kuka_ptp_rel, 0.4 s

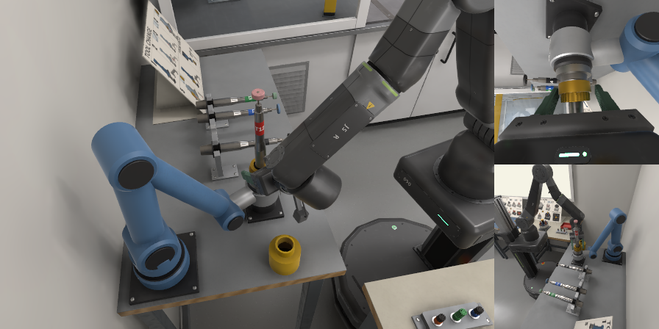R joints 4 45 90 108 -56 -55, 545 -189 159, 16 -80 -57, 98 19 1, 70. Torso joints 500. Camera 728 299 758, -20 -64 -75, -93 36 -6

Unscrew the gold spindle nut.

PTP_REL {A1 0.18, A2 2.02, A3 -4.49, A4 6.17, A5 -7.00, A6 -0.04}
GRIP(29.8)
